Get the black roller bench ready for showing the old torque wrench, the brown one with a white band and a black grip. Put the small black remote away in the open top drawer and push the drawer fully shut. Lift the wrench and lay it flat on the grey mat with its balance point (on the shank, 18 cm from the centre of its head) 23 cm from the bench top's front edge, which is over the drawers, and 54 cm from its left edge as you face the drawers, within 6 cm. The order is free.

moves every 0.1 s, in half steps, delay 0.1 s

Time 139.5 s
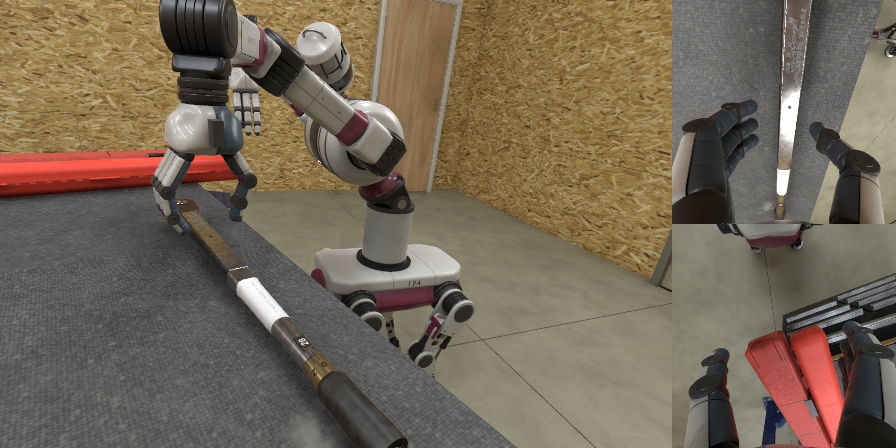C520 R441532517503600500532499405126t500425645i523574647m500574647r477574647e429482595 L460546377498600499582502557059t500539645i523462647m500462647r477462647e467495456

L504538503495500507500e477522517
L506534503495500505500
L506526503495500503500
L504522503498500502500
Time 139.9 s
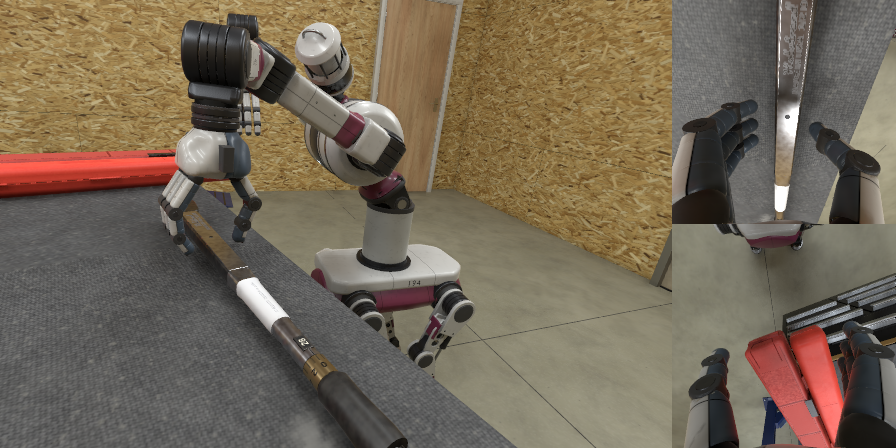C520 R441532517503600500532499405126t500425645i523574647m500574647r477574647e429482595 L461553377494600496582507557059t500539645i523462647m500462647r477462647e464498459

L500514502
hold
hold
Lt500497500i500504500m500504500r500503500
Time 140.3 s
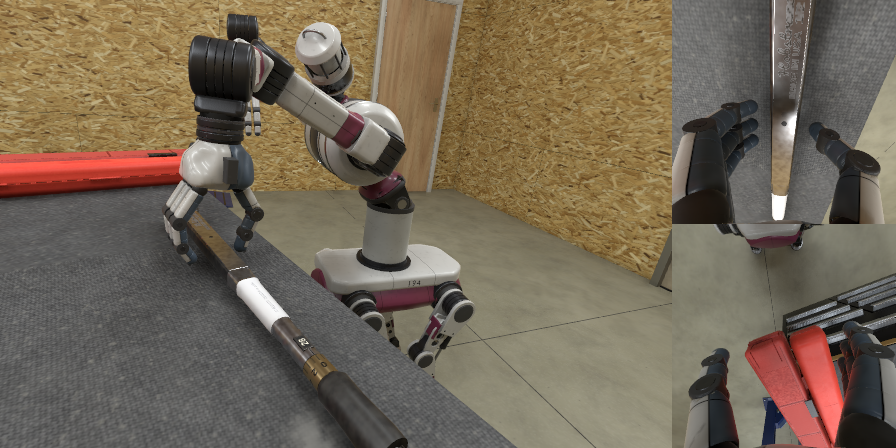C520 R441532517503600500532499405126t500425645i523574647m500574647r477574647e429482595 L461556378493600495582509557059t500539645i523462647m500462647r477462647e463498460

Lt500495500i500505500m500505500r500505500
Li500505500m500505500r500505500
Lt500495500i500505500m500506500r500505500
Lt500495500i500505500m500506500r500505500
